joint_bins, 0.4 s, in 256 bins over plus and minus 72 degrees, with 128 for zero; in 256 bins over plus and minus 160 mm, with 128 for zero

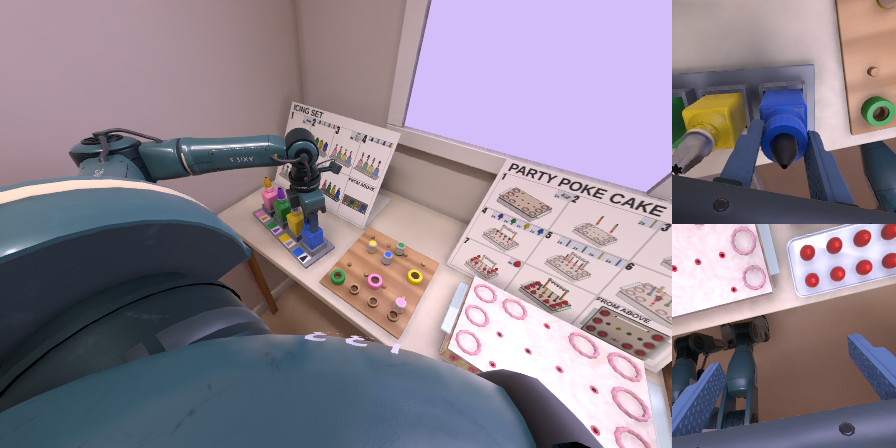R joints 96 87 -70 127 -73 110 -137, 300 -361 293, 0 0 -100, 0 -100 0, 110. L joints 54 77 -62 117 -100 87 -168, 376 355 113, 1 0 -100, -45 -90 0, 36. Torso joints 406. Base. Head 38 46. Camera 92 49 534, 55 43 -72, 62 -79 0

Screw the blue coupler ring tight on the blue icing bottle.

128 128 128 128 128 128 128 255 128 128 128 128 128 128 129 119 128 128 128 128 128 128
